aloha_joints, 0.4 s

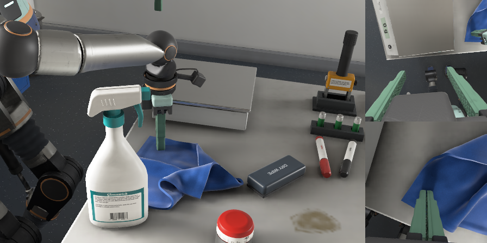R joints 70 13 -90 66 -106 78 32, 503 -64 16, 1 0 -100, 39 -92 0, 1. L joints 97 37 -82 97 -83 102 -119, 447 157 268, 0 0 -100, 0 -100 0, 80. Torso joints 328. Camera 725 -877 611, -18 83 -54, 97 23 3
[1.687, 0.640, -1.426, 1.691, -1.450, 1.772, -2.072, 1.00, 1.227, 0.233, -1.569, 1.158, -1.857, 1.359, 0.553, 0.01, 0.328]

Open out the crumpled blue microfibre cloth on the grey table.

[1.687, 0.640, -1.426, 1.690, -1.450, 1.772, -2.072, 1.00, 1.220, 0.229, -1.577, 1.194, -1.868, 1.360, 0.595, 0.07, 0.328]
